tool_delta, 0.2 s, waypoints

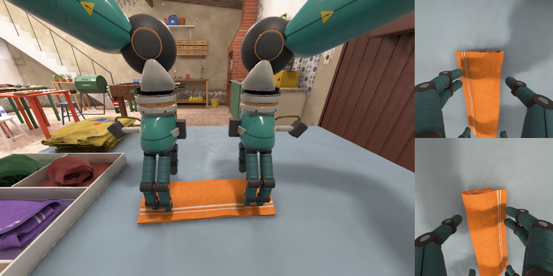R 83 206 243, 0 100 1, 0 1 -100, 76, tips 0 -48 146, 12 45 146, -12 45 146. L -79 205 234, 0 100 0, 1 0 100, 77, tips 0 48 145, 12 -45 146, -12 -47 147. Base. Head 0 24. Camera 250, 0 41 91, 100 0 0

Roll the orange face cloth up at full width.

R501495509497501500492t500502500i500496500m500497500 L498506509502500500501t500502500i500503500m500503500 B500500500
